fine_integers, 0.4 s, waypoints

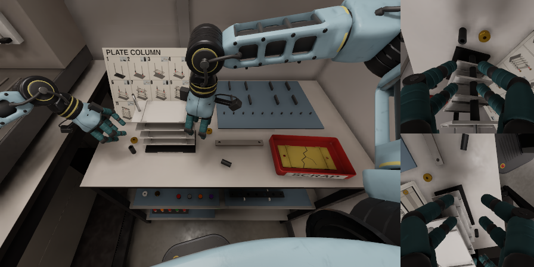R 418 -88 208, 4 4 -100, -87 50 -2, 36, tips 19 -25 131, 19 27 132, -19 26 131, -19 -24 131. L 523 170 134, 5 -48 -87, 100 9 1, 28, tips 18 22 131, 19 -22 131, -19 -22 131, -19 22 131. Base. Camera 126 -17 575, 58 -14 -80, -24 -97 0
41776,-8791,20787,-15472,26683,221,3604,1855,-2546,13141,1857,2678,13173,-1857,2550,13115,-1857,-2375,13134,52315,17045,13447,18354,20103,-4683,2767,1846,2197,13105,1857,-2190,13121,-1857,-2178,13058,-1857,2206,13085,0,0,0

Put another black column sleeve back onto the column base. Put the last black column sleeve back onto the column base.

39625,-14796,10092,-13209,27559,481,2088,1855,-2157,13125,1857,2163,13162,-1857,2202,13102,-1857,-2144,13124,51397,17158,9159,17415,19860,-5299,2789,1847,2215,13110,1857,-2157,13099,-1857,-2211,13066,-1857,2240,13093,-2,-1,1
